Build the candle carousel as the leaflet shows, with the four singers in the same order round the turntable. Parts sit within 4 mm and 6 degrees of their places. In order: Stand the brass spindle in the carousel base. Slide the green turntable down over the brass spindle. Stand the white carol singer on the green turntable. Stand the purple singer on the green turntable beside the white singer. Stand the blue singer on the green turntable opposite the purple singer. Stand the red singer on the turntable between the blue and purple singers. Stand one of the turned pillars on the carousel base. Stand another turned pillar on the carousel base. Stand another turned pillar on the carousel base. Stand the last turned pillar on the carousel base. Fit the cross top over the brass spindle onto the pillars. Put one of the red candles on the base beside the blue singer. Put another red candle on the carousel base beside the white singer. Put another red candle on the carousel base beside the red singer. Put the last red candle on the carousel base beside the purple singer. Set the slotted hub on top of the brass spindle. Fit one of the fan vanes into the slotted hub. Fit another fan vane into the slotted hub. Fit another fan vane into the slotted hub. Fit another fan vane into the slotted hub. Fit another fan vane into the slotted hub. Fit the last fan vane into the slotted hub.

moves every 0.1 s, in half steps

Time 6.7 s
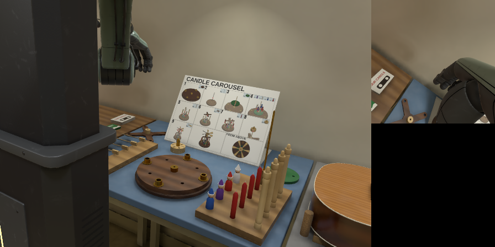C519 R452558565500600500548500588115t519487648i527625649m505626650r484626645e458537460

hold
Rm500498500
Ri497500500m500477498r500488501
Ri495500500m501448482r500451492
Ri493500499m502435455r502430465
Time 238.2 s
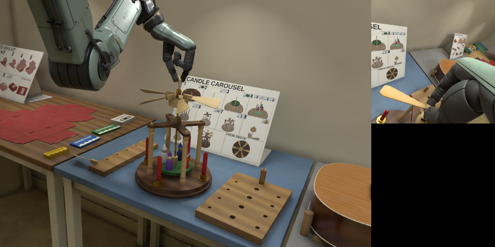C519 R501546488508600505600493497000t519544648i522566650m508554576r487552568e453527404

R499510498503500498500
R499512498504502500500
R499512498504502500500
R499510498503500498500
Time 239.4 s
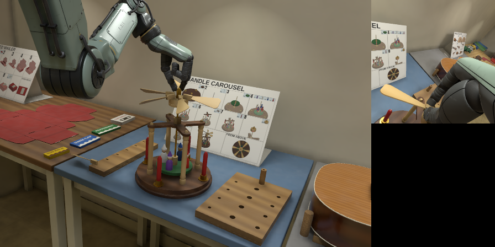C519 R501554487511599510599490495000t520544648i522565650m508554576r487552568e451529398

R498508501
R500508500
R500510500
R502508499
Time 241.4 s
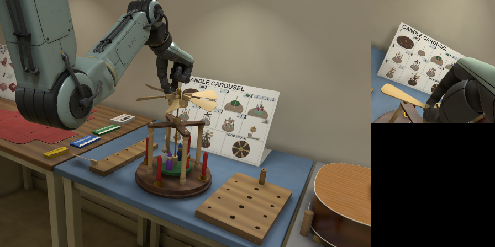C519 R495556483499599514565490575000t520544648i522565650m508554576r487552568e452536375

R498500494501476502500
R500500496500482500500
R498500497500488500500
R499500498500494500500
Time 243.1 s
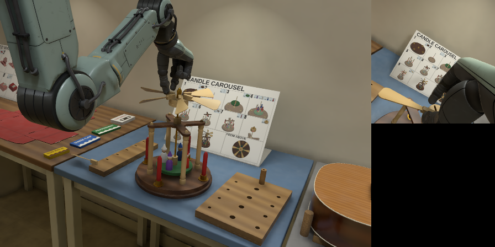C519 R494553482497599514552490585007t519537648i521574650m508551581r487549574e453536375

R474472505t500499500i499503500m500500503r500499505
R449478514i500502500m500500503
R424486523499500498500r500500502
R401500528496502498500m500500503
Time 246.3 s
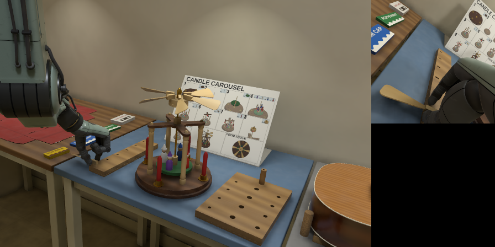C519 R433621489505600506562492578003t520539648i521571650m508552589r487548579e438535382

Rt500504500i501495500
Rt500504500i501495500
Rt500505500i500495500
Rt500505500i500495500
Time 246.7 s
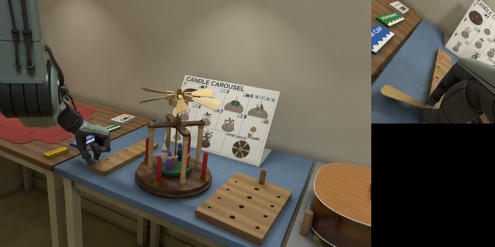C519 R433621489505600506562492578000t520542649i522566651m507553589r487548579e438535382

Rt500505498i500495498
Rt501510496i502489495m501500496r500500497
R502500499t502515494i503485493r500500496
R502494499t501515495m500500496
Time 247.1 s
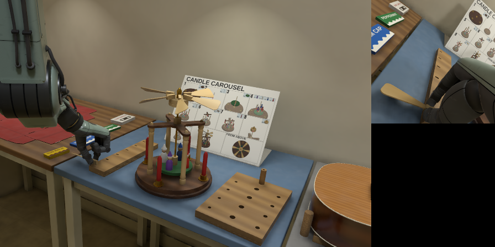C519 R433621489505600506562492578000t520543648i522565650m508553586r487548576e438535382

R500482500m500500496r500500497
R502468499i502486495m500500496r500500497
R505454497500502500500m500500496r500500497
R510442494500506500500m500500496r500501497
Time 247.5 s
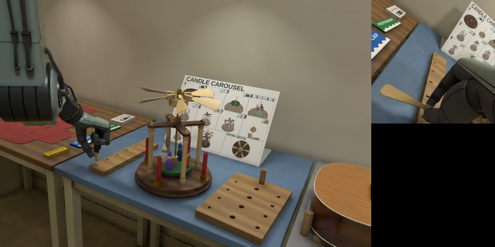C519 R433613488505600506563492577000t519543648i522565650m508553581r487548573e438536379

R521424491500512500500m500500496r500501497
R532408491500520500500
R540396488501526502500m500501497r500501497
R547392484499528503500
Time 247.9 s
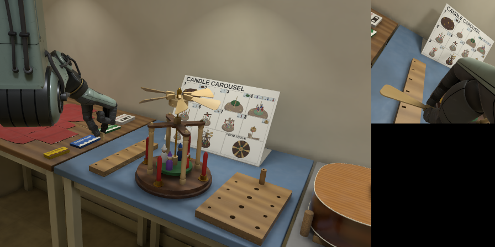C519 R441592486504600507575492566000t519543648i522565650m508553577r487550569e440537375

R551392484498528501500
R554394484500530500500r500502499
R557394489500530500500
R559396493500530500500
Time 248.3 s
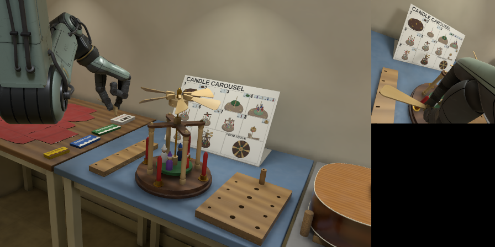C519 R453568483504600507588493548000t519543648i522565650m508554576r487552568e441536377

R566400496500532500500
R575406499499532498500
R587418506499532498500
R594432513498532501500
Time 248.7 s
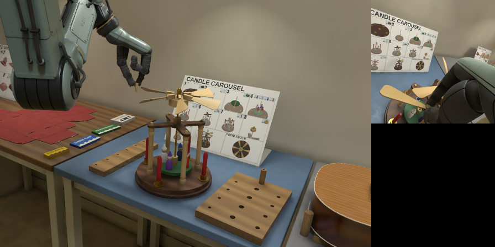C519 R471549483505600506596493525000t519543648i522565650m508554576r487552568e443533388

R605450518500532500500
R608468521499532498500
R597482518499528498500
R581490515502522499500
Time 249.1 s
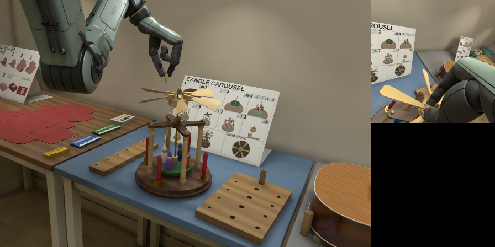C519 R493543487506600505600494504000t519543648i522565650m508554576r487552568e449528402

R563500509501518497500
R544508505501512497500
R524518504502506499500
R508524502
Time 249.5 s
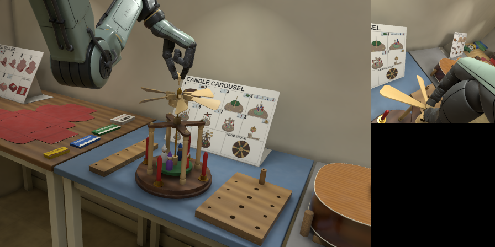C519 R501545488506600505600494496000t519543648i522565650m508554576r487552568e453526405

R500516500
Rt503515496
hold
hold
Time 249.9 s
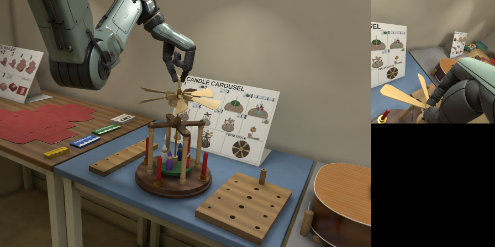C519 R501547488507600505600494496000t519544648i522565650m508554576r487552568e453526404

R502502499
R501508497500502500500
R501510497502502499500
R501510497503502501500
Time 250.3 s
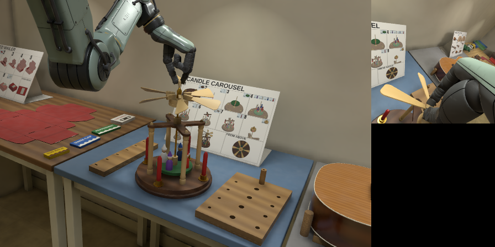C519 R502548488507600505600493495000t519544649i522565650m508554576r487552568e453527404

R501512497503502501500
R501512497503502501500
R501512497
R502510496503502501500
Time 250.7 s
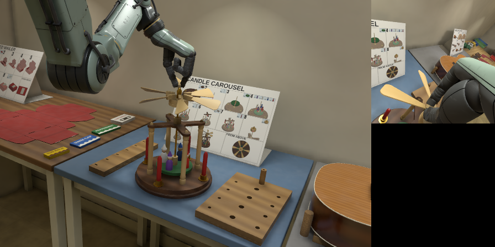C519 R502551487506600507600494493000t519544649i522565650m508554576r487552568e453528402

R501510497
R502510499
R502510499
R500510500
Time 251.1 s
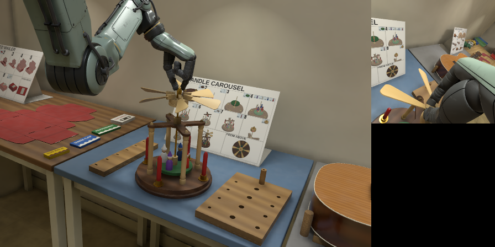C519 R502553487506599508600494493000t519544649i522565650m508554576r487552568e453528401

R500510500
R500510500
R500498500
hold
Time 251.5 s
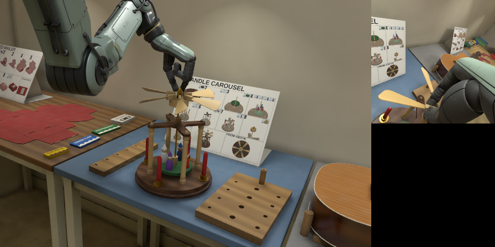C519 R502553487506599508600494493000t519544649i522565650m508554576r487552568e453528401

hold
hold
hold
hold
R499486498
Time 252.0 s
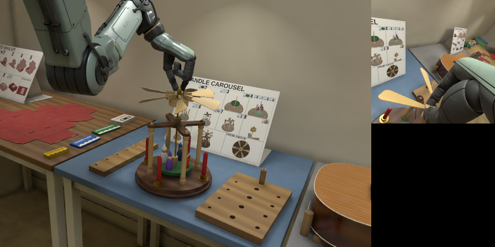C519 R502553487506599508600494493000t519544649i522565650m508554576r487552568e453528401

R499474498
R500470500
R502474499
R502484499
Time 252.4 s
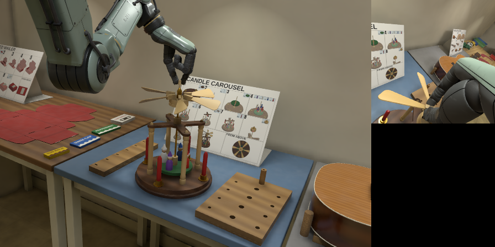C519 R502547487506599508600494493000t519544649i522565650m508554576r487552568e453527402

hold
R500500500
hold
R500500500503500501500
R500506500507500500500
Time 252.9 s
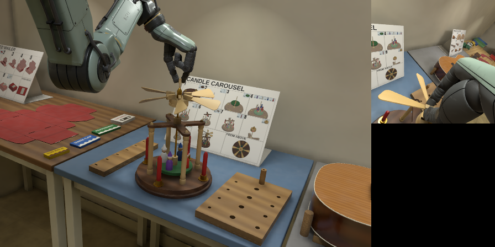C519 R502547487506599509600494493000t519544649i522565650m508554576r487552568e453527402

R501510497512500500500
R500510496513500499500
R500510496514500500500
R499512498514500500500
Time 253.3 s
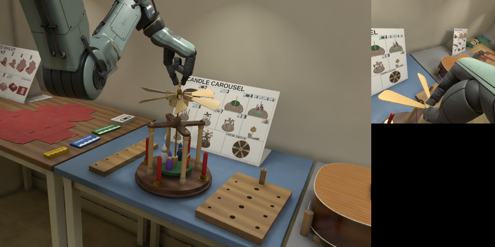C519 R502549487506598518600495492000t519544649i522565650m508554576r487552568e452530397

R501512497514500500500
R501512497514498500500
R501512497514498500500
R499510498512500500500
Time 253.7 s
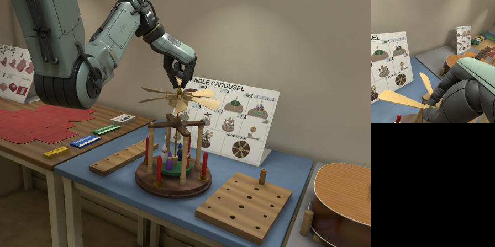C519 R502551487506596529600496493000t519544649i522565650m508554576r487552568e452533390

R499510498
R500510500
R500512500
R500510500
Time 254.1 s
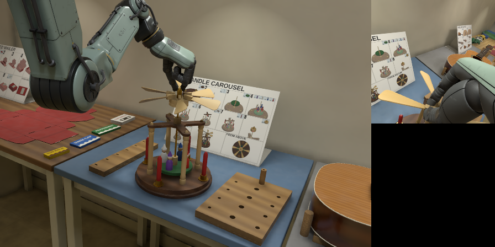C519 R502554487506595531600496492000t519544649i522565650m508554576r487552568e451533388

R500510500
R499510498
R500510500
R500508500
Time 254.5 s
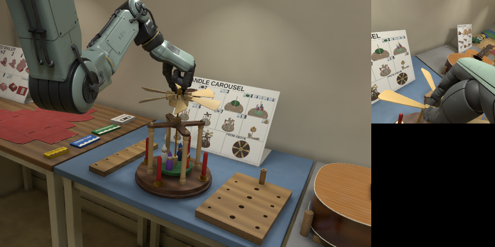C519 R502556487506595531600496492000t519544649i522565650m508554576r487552568e451534388

hold
R500500500
hold
hold
